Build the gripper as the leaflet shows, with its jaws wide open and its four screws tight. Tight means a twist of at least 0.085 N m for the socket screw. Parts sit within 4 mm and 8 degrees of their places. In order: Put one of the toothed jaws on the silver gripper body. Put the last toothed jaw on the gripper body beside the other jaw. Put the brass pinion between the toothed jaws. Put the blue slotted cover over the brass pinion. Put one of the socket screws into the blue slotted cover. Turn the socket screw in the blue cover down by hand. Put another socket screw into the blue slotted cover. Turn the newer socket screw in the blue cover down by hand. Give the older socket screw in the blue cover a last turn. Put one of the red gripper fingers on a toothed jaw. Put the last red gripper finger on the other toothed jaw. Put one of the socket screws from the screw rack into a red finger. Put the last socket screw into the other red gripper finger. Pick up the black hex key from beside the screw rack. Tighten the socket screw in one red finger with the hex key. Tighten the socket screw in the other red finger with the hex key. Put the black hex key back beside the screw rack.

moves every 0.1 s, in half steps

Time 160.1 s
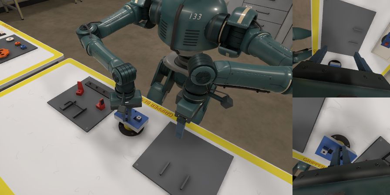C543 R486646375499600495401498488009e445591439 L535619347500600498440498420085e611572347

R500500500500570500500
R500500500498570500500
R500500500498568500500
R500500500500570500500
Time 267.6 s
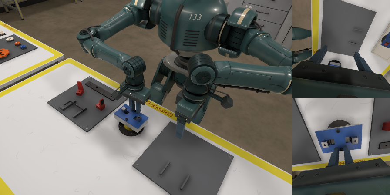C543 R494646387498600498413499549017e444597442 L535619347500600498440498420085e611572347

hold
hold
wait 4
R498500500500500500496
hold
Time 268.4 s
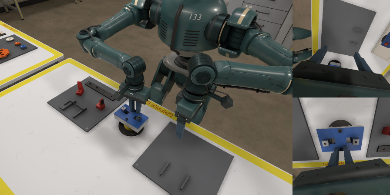C543 R494646387498600498411499545016e444596442 L535619347500600498440498420085e611572347

R500500500500500500496
R500500500500500500497
hold
R500500500500500500497
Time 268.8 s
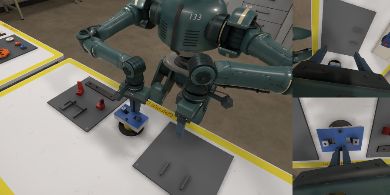C543 R494646387498600498411500545010e444596442 L535620347500600498441498420085e611572347

hold
hold
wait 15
R500500500500504500500
R500500500500512500500
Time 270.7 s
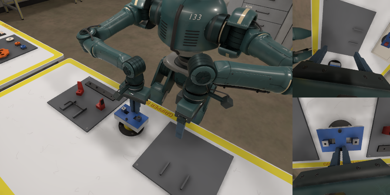C543 R494646387498600498412500547009e444596442 L535619347500600498440498420085e611572347

R500500500500518500500
R500500500500520500500
R500500500500522500500
R500500500500524500500
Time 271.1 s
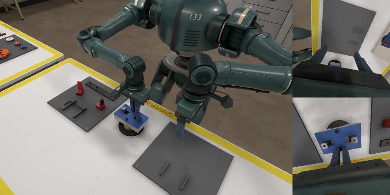C543 R494646387498600498420500560009e444597442 L535619347500600498440498420085e611572347

R500500500500522500500
R500500500500522500500
R500500500500522500500
R500500500500520500500
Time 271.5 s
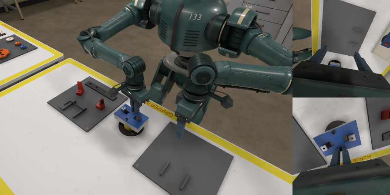C543 R494646387498600498431500572009e444598442 L535619347500600498441498420085e611572347

R500500500500514500500
R500500500500510500500
R500500500500508500500
R500500500500508500500
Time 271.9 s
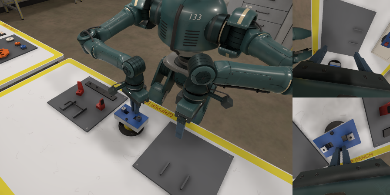C543 R494646386497600498436500577009e444598442 L535619347500600498440498420085e611572347

R500500500500506500500
R500500500500506500500
R500500500500508500500
R500500500500508500500
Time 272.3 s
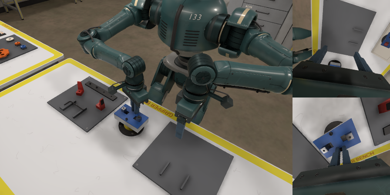C543 R494646386497600499440500580009e444598442 L535619347500600498440498420085e611572347

R500500500500498500500
hold
hold
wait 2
R500500500500500500507
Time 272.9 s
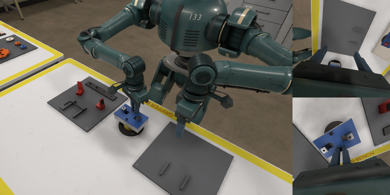C543 R494646386497600499439500579009e444598442 L535619347500600498440498420085e611572347

hold
hold
hold
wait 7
R500500500500496500500
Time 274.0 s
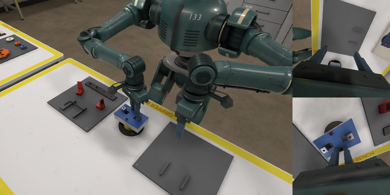C543 R494646386497600499439500579016e444598442 L535619347500600498440498420085e611572347

R500500500500480500500
R500500500500466500500
R500500500500460500500
R500500500500460500500
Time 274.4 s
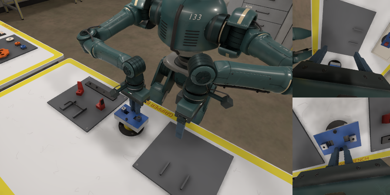C543 R494646387498600498424500565016e444597442 L535619347500600498440498420085e611572347

R500500500500460500500
R500500500500464500500
R500500500500480500500
R500500500500494500500
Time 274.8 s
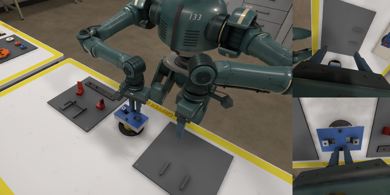C543 R494646387498600498411500545016e444596442 L535619347500600498440498420085e611572347

hold
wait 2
R498500500
hold
hold
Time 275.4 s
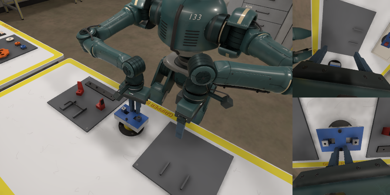C543 R494646387498600498410500544016e444596442 L535619347500600498440498420085e611572347

R500500500500500500484
hold
hold
R500500500
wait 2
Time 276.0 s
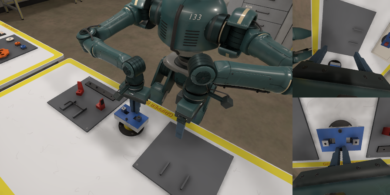C543 R494646386498600497410500544009e444596442 L535619347500600498440498420085e611572347

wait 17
R500500500500502500500
R500500500500510500500
R500500500500520500500
R500500500500522500500
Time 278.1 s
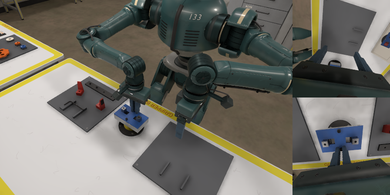C543 R494646386498600498414500551009e444597442 L535619347500600498440498420085e611572347

R500500500500522500500
R500500500500522500500
R500500500500520500500
R500500500500516500500
